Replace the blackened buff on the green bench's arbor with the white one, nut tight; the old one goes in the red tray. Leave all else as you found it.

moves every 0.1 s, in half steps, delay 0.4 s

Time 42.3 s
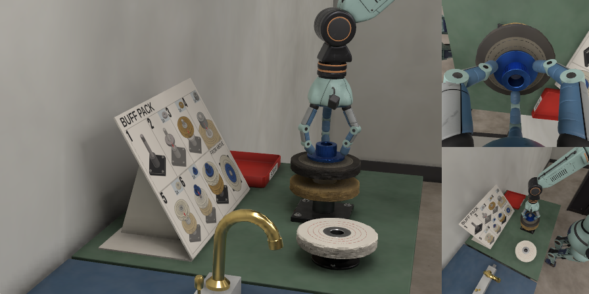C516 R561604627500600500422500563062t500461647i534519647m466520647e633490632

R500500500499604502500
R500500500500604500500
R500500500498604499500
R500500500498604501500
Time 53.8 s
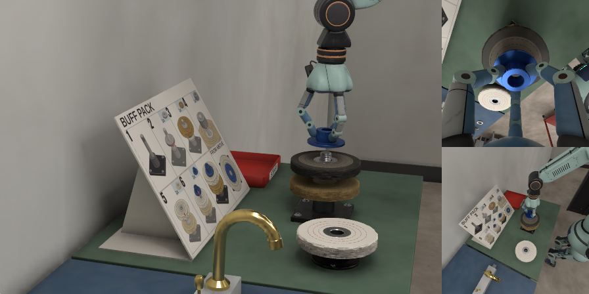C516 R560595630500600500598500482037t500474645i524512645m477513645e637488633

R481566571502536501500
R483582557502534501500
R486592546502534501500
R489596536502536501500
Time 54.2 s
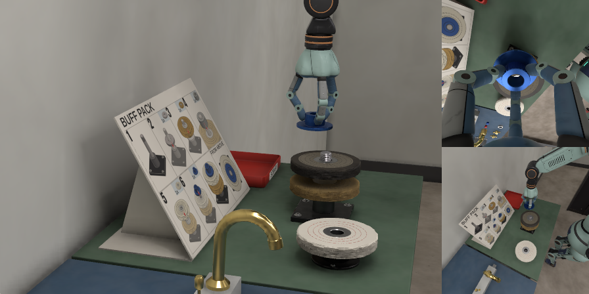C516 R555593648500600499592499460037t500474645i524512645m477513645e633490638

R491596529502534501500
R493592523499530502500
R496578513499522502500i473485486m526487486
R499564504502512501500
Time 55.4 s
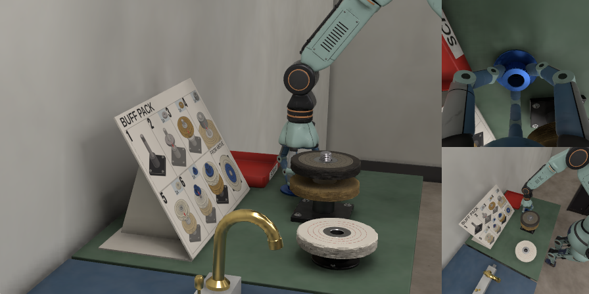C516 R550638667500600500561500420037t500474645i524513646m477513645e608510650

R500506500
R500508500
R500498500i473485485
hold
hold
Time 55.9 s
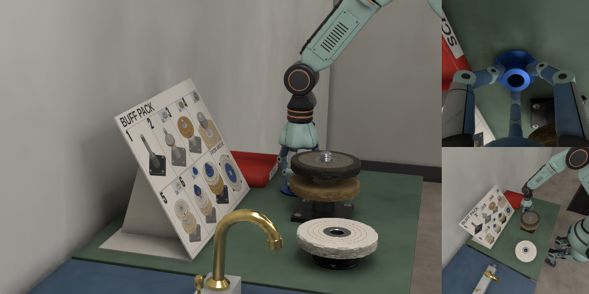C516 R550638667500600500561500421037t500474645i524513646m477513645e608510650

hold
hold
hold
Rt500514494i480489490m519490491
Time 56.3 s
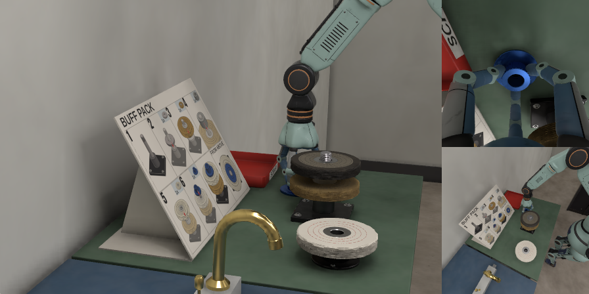C516 R550638667500600500561500421037t500474645i524513646m477513645e608510650

R501498498t500504499i494497498m506497498
R502484499t500499500i501501500m499501500
R502466501t500497500i503502500m497502500
R500448500500504500500t500495500i504502500m496503500
R501436498500510500500t500480500i516509500m483509500
R503424489500514500500t500470501i524515501m475514501
R507416477500516500500t500466501i531519501m468518501
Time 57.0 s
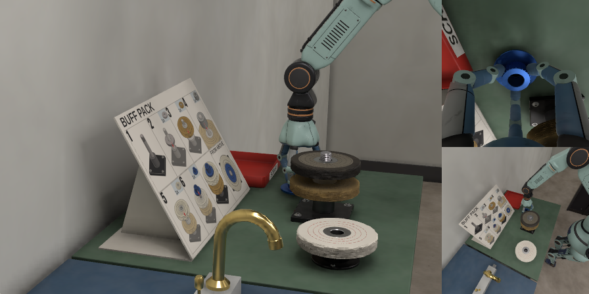C516 R551635666500600500561500421040t500472646i526514646m476514646e609509650

R510414467500516500500t500477500i523514500
R513416456498516499500t500486499
R515428442498518499500m495503499
R519442429499518498500t500497500
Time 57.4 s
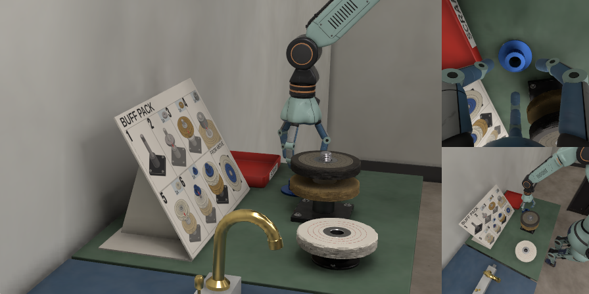C516 R551620665500600500554500416083t500449647i543524647m458524647e616502647

R523462417499518498500
R522478413498516499500
R522490419498514499500
R520496427498514499500
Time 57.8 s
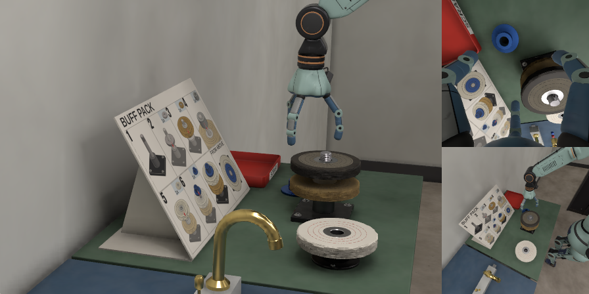C516 R554603654499600500542501409124t500430646i561535647m440535647e627493641

R516502440498512499500
R512504453498508499500
R506502475
R502500492500502500500
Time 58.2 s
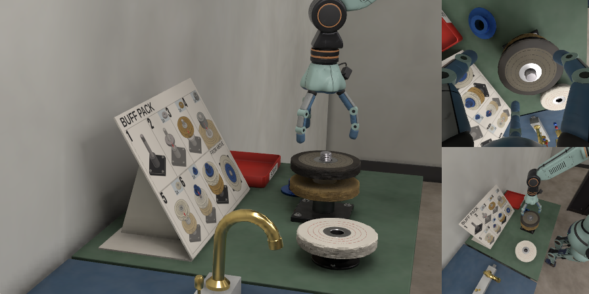C516 R559598635500600500531500405125t500429647i561535647m439535647e634489635

hold
hold
hold
Rt500494499i506503499m494503499
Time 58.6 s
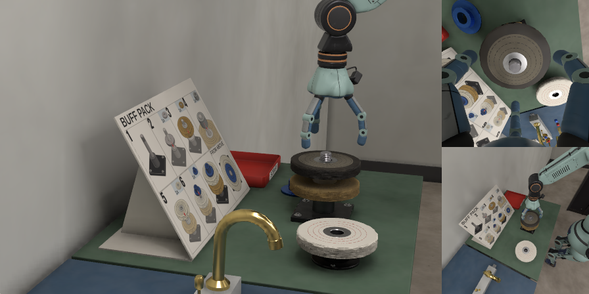C516 R561599627500600500526500404125t500429647i561535647m439535647e636488633

Rt500480493i518510494m483510494
Rt500469486i528516487m472516487
Rt500469483i528517483m472516483
Rt500481488i519511486m480511486
Rt500491492m490506492
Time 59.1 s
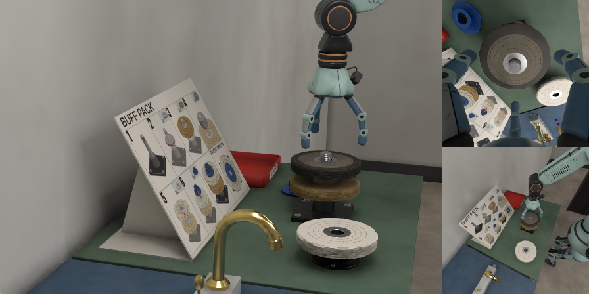C516 R561599627500600500526500403131t500426646i564537647m436537646e636488633

hold
hold
R500520500t500505504i494497504m506496504
R500538500t500512510i490494507m512493508
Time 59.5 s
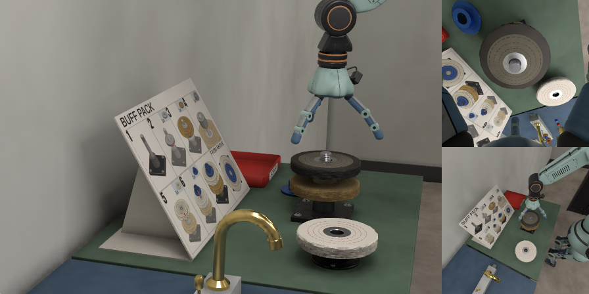C516 R561599627500600500526500403142t500393629i593554631m407554630e636488633

R500548500i495497503m511494508
R498546499t500505504i496498503m505498503
R500540500t500502501i498499502m502499502
R500530500t500506503i491495506m508495505
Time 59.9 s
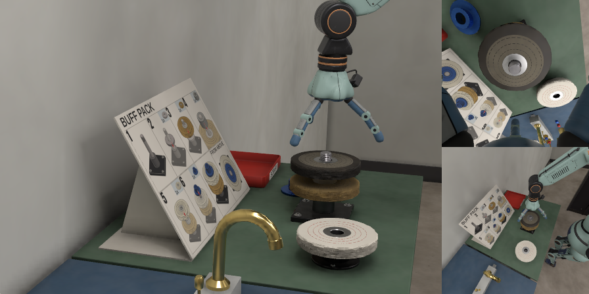C516 R561602627500600500526500403142t500394629i591553632m408553631e635489632

R500516500t500501501i497498502m503498502
R500506500t500505503i492495505m508495505
Rt500498499i503501498m497502498
hold
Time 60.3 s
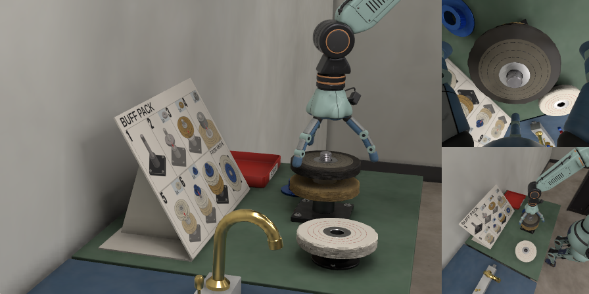C516 R561611627500600500526500403142t500402636i585549636m415549636e629491632

Rt500503503i498499502m501499502
Rt500510507i492496506m508495506
Rt500511507i491495507m509494507
Rt500511506i491495506m510494506
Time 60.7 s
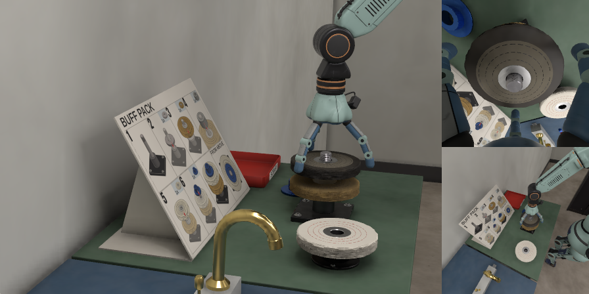C516 R561612627500600500526500403142t500406638i580546639m420546640e628492632

Rt500509503i491495503m509495503
Ri490495502m509495502
Rt500495498i497498501m502499501
Rt500501500i491495504m510494504
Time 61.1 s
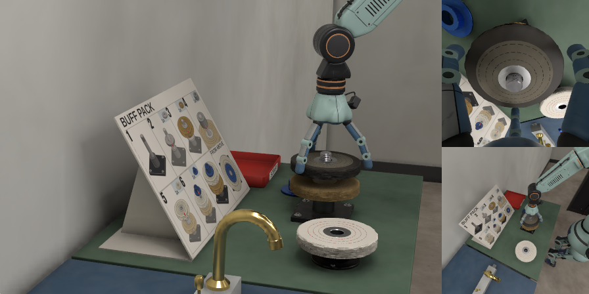C516 R561612627500600500526500403142t500414644i575543644m425543644e628492632

Rt500509503i482490506m519488506
Rt500515504i474486506m527485506
R500498500
R499482502
R499462502500502500500
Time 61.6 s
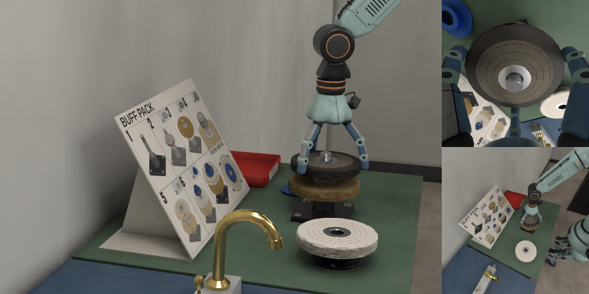C516 R561612627500600500526500403142t500417645i569539647m431539646e628492632

R501442504500510500500
R498430514500518500500m526487505
R487438544500524500500
R475454576500528500500
R468474593500530500500
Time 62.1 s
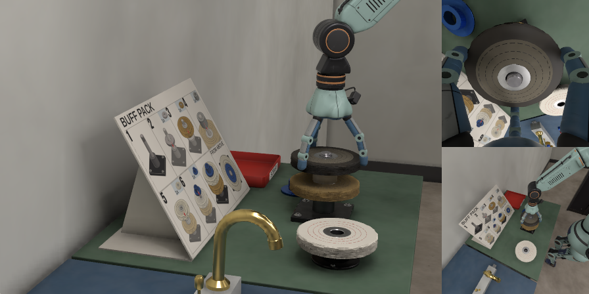C516 R561609627500600500525500403142t500418646i568538647m432538647e630491632

R463492595500530500500
R457508596500530500500
R451518592502530501500
R446528590502532501500
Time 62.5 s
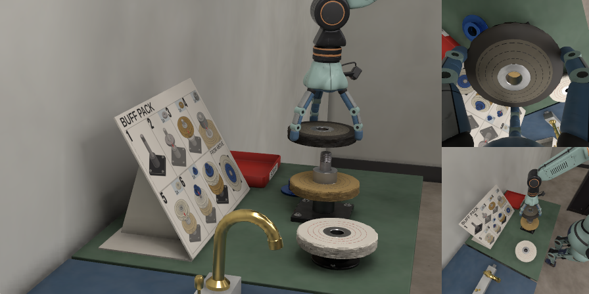C516 R558596636500600500508500400142t500418645i568538647m432538647e635489635

R444534583502530501500
R440538580502530501500t500514504m526488505
R439540578502532501500
R438544575501532502500
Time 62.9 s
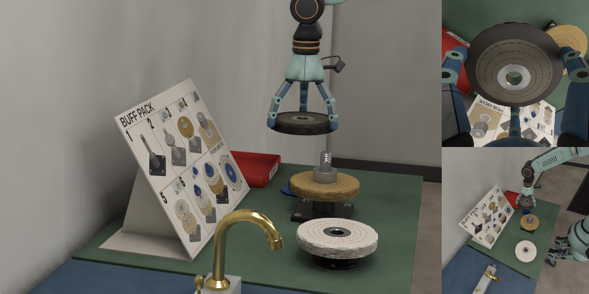C516 R549597657500600499485499401142t500418645i568538647m432538647e626494641

R438548575501530502500
R439550571501530502500
R440552568501530502500
R448554562502528501500
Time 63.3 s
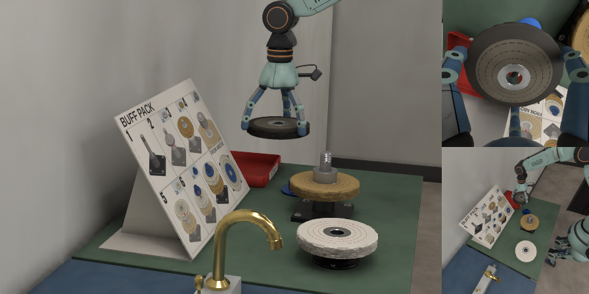C516 R537605675501600499463500407142t500418645i568538647m432538647e612505650

R455554553502524501500
R466552536501520502500
R480544519501516502500
R491526508
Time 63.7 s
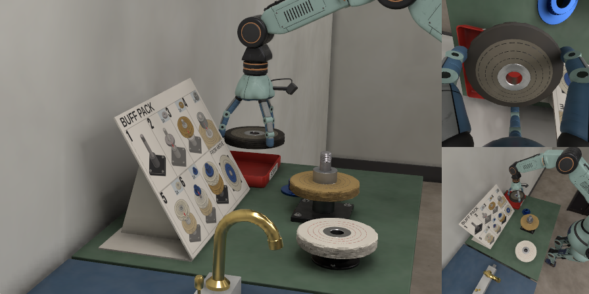C516 R525615689500600499445500417142t500418645i568538647m432538647e600523659

hold
hold
hold
R498520499
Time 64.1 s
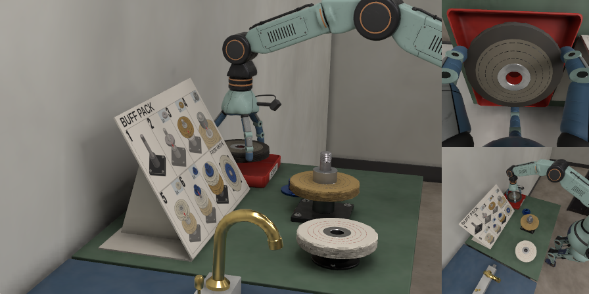C516 R517628700500600500430500429142t500418645i568538647m432538647e593539665

R498540499
R500542500i475489505m526489505
R500530500
R500518500
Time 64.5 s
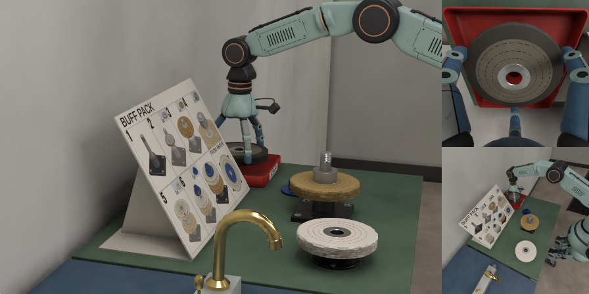C516 R516629700500600500430500429142t500418645i568538647m432538647e593540665

hold
hold
hold
R500500500
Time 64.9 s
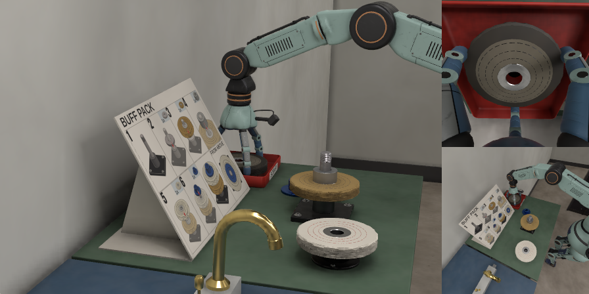C516 R516637700500600500430500429142t500418645i568538647m432538647e591544666

R500504500
R500506500
R500504500
R500506500
R500498500
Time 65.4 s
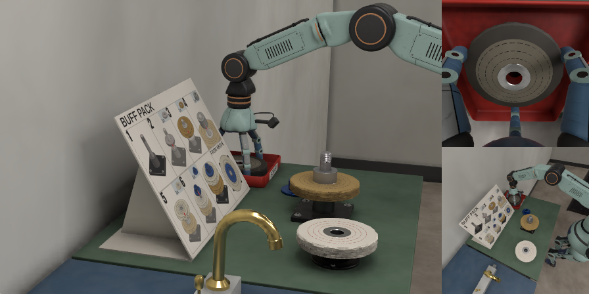C516 R516638700500600500430500429142t500418645i568538647m432538647e591544666

hold
R500500500
hold
hold
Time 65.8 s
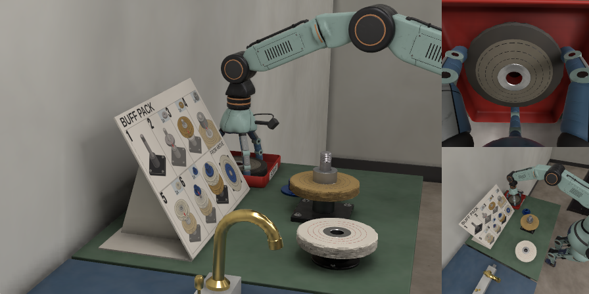C516 R516638700500600500430500429142t500418645i568538647m432538647e591545666

hold
Rt500508503i486494504m514494504
R500496500t500501500i499499500m501499500
R500480500t500498500i502501500m498501500
R502462499t500496499i503502499m497502499
R509444490500494500500t500492496i507505496m493505496
R517434480500488500500t500488493i511507493m489507493
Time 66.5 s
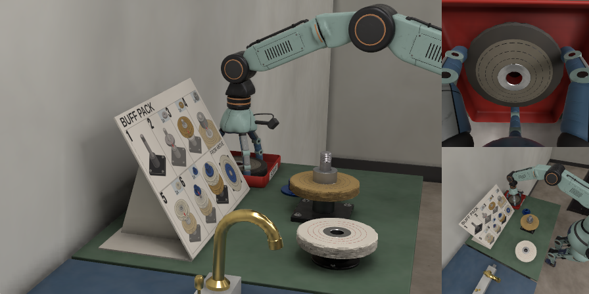C516 R516638700500600500430500429142t500418645i568538647m432539647e591545666

R529430461500484500500t500491495
R540430443498482499500t500496498
R547432433498480499500
R550438430501480498500t500501500i501501499
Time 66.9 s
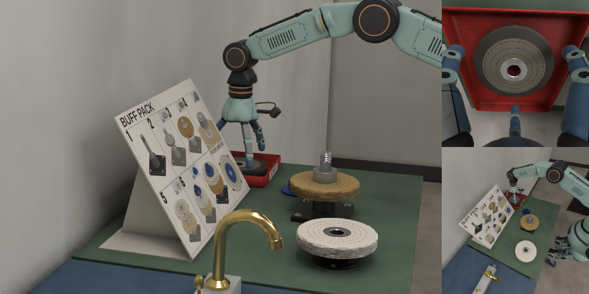C516 R517629699500600500432500427142t500412643i573541645m427542645e593539665

R554442426501480498500t500501500
R552446424499480498500
R551450421499480498500
R548456416499480498500
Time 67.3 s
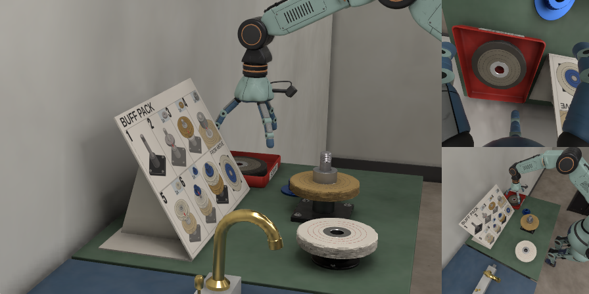C516 R526614686499600500443499418142t500405639i581546640m419546640e601520658

R544462409499480498500
R541470406499480498500
R536476400498480499500
R532482401498482499500
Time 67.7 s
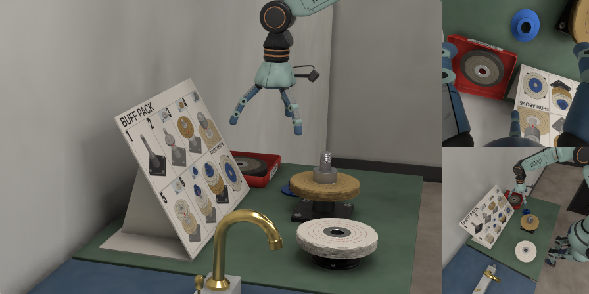C516 R537602670499600501456500410142t500406639i581547639m419547640e613504648

R529490398499480498500
R525496397499480498500
R519502395498480499500
R517506396498480499500
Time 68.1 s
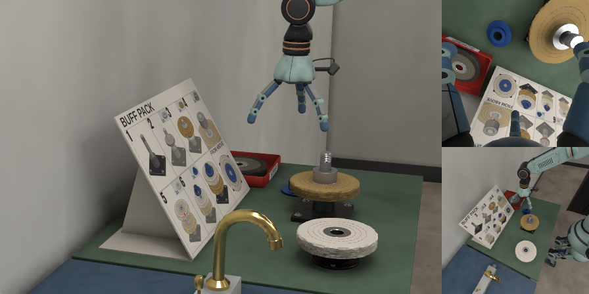C516 R545596648499600500470500405142t500406639i581547639m419547640e624495639

R517508394498480499500
R515508394498482499500
R515510396498482499500
R514512398498480499500
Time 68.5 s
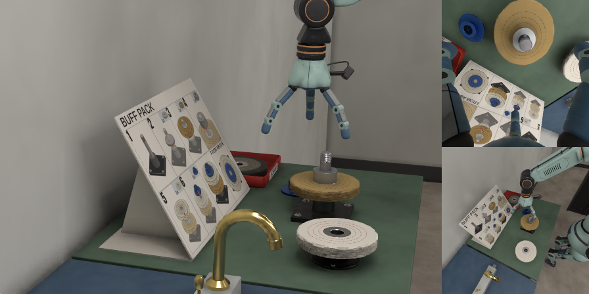C516 R550595626500600501484500401142t500406639i581547639m419547640e629491632

R515514396498480499500
R515520396498480499500
R515530400498480499500
R514540406498480499500
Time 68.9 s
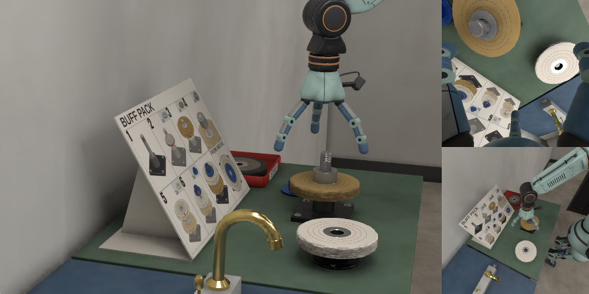C516 R554597603500600501499501400142t500406639i581547639m419547640e629492626

R511552422498482499500
R507560442498484501500
R504558466498488501500
R503550484500490500500
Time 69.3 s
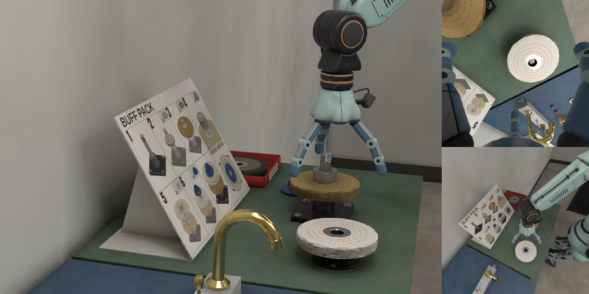C516 R557602580500600501514501401142t500406639i581547639m419547640e625494617

R501528496
R500508500
hold
R500500500
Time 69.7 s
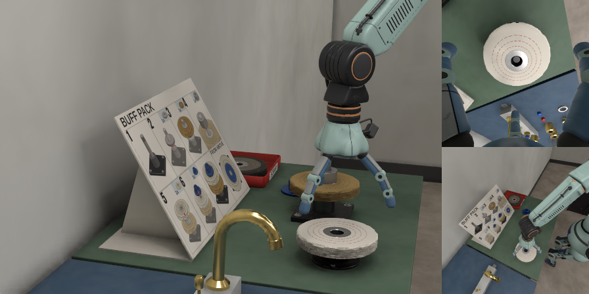C516 R559615569500600500525500403142t500406639i581547639m419547640e619499609

R500504500
R502518499
R502534499
R502544499
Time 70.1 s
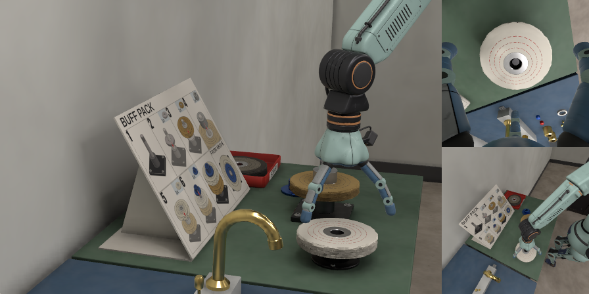C516 R559617569500600500526500404142t500406639i581547639m419547640e618501608

R502544501
R502540501
R500530500
R500516500
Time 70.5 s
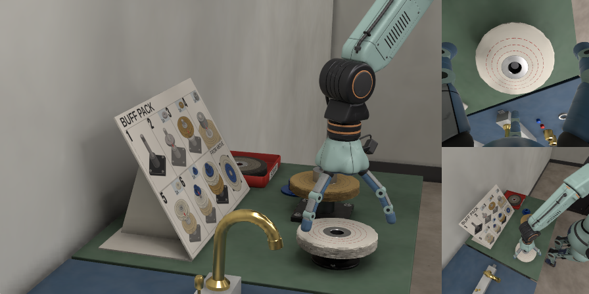C516 R559622569500600500526500404142t500406639i581547639m419547640e616502607

hold
hold
Rt500507504i495497504m506497504
Rt500513507i489494507m511494507
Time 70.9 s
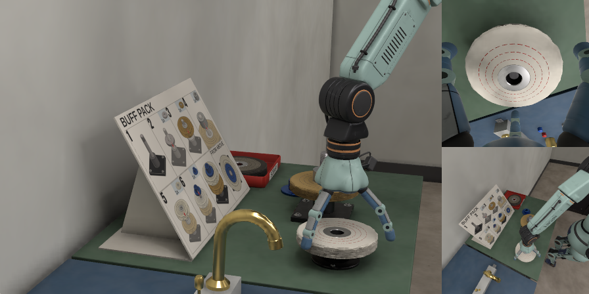C516 R560630569500600500526500404142t500406639i581547639m419547640e613506605

hold
Rt500509504i489494504m510494504
Rt500505502i491495502m509495502
Rt500493497m505497501
Rt500497499i494497503m506497503
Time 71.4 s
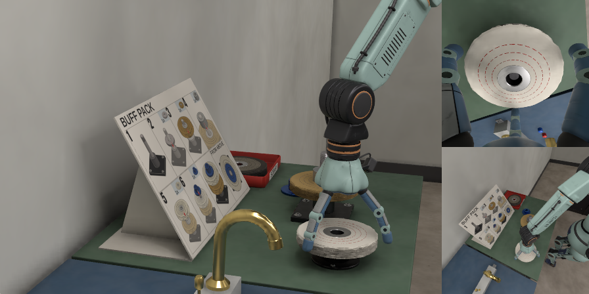C516 R560630569500600500526500404142t500415644i575543644m425543644e612506604

Rt500506501i485492505m514492505
Rt500516505i475487506m525487506
Rt500515504i473486505m526486505
R500498500m526486505
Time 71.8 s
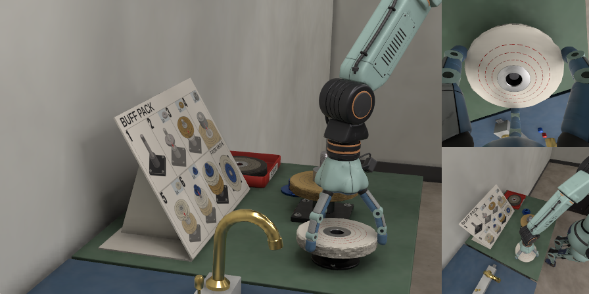C516 R560630569500600500526500404142t500415645i569539646m431539646e612506604

R500482500
R499462502m526487505
R500442513
R503432526
R501430551
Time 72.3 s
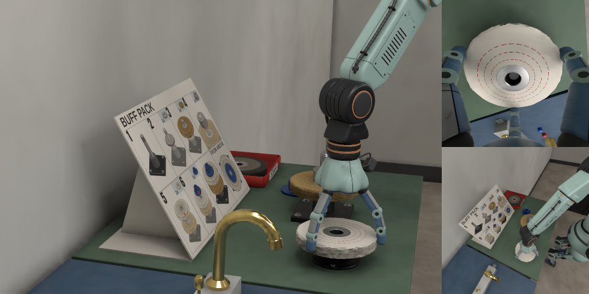C516 R560630569500600500526500404142t500417645i567538647m432537647e613506605

R501432571
R503438587
R503444593
R504454597
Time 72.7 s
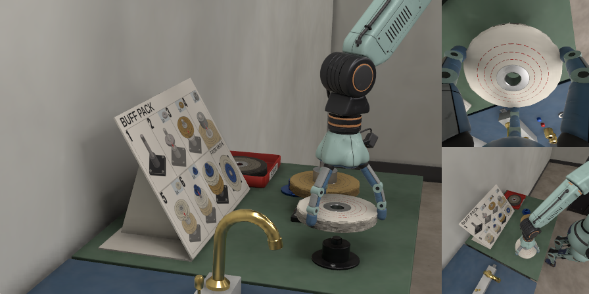C516 R560617573500600500526500404142t500417645i567537647m432537647e618500609

R503462601i474488505m527488505
R502474603
R500484602
R501496592
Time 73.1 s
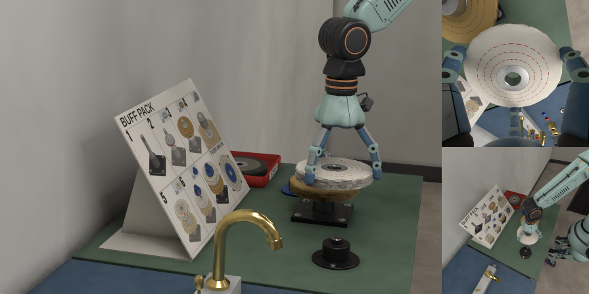C516 R560604592500600499526500404142t500417645i567537647m432537647e627493620

R503502580
R502506563
R501508546
R501504525
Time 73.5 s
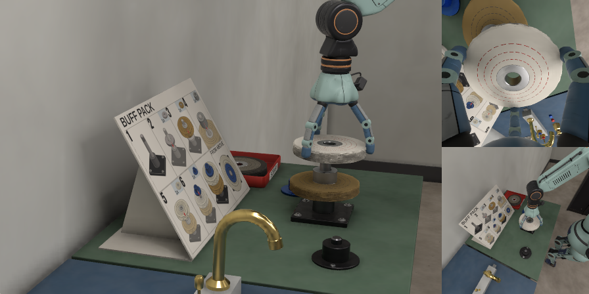C516 R561599614500600499526499404142t500417645i568537647m432538647e634489629

hold
hold
hold
R501502498
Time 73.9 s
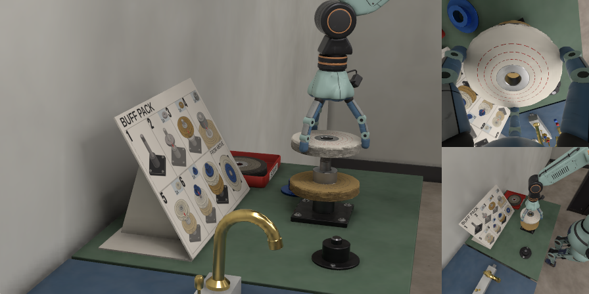C516 R561600627500600499526499404142t500417645i568537647m432538647e635489632

R501504496
R501506496
R501508498
R500508500t500514504i474489505m527489505
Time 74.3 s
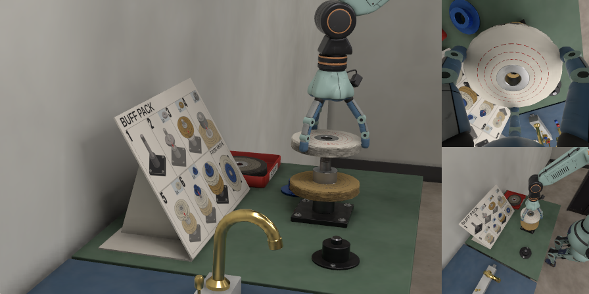C516 R561600627500600500526500404142t500417645i568537647m432538647e635489633

R500508500
R500510500
R500510500
R500510500
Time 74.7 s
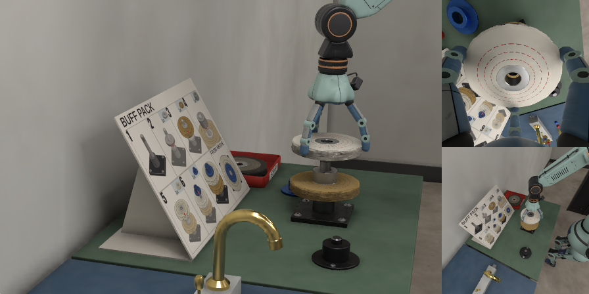C516 R561602627500600500526500404142t500417645i568537647m432538647e634489632

R500510500
R500510500
R502510501
R502510501
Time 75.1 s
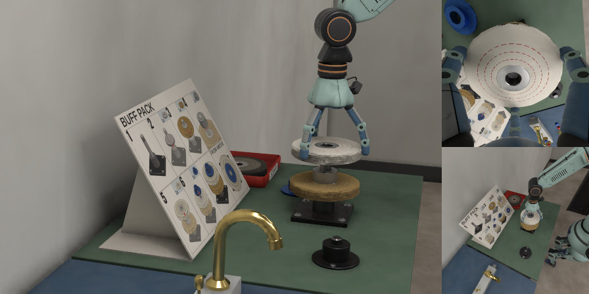C516 R561604627500600500526500404142t500418645i568538647m432538647e633489632

R500508500
R498508499i473490505
R500510500
R500510500
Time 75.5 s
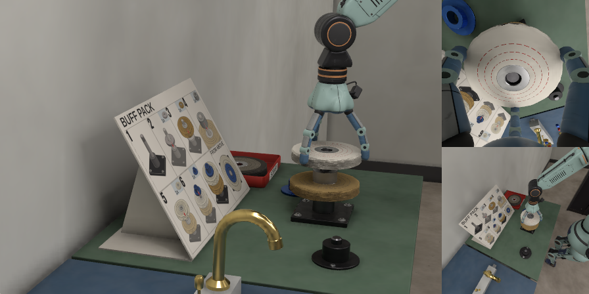C516 R561607627500600500526500404142t500418645i568538647m432538647e632490632

R500510500
R500510500
R500510500
R500508500
